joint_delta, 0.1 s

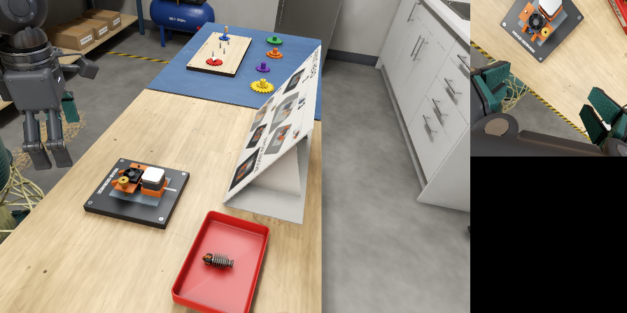R joints 135 28 74 105 130 87 30, 603 12 218, -1 1 -100, 64 -77 -1, 112. Torso joints 422. Camera 1025 -255 573, -26 71 -65, 91 41 8

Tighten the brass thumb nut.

R502501500500502503500500
